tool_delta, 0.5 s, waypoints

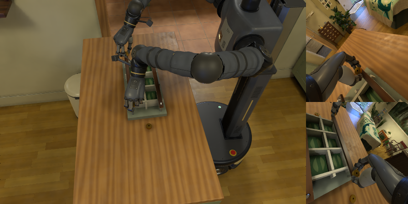R -137 839 962, -1 100 0, -64 -1 -77, 18, tips 16 29 124, 24 61 126, 6 64 125, -10 43 56, -22 42 51. L -89 838 635, 0 100 0, 25 0 97, 18, tips 15 -30 124, 24 -63 125, 6 -63 124, -11 -43 56, -22 -41 51. Base. Camera 930, 0 79 61, 100 0 0

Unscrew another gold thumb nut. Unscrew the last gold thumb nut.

R497499500501500545509t500495500i500505500m500505500r500500500l500500500 L500498502499500546510t500506500i500495500m500494500r500500500l500500500 B500500500
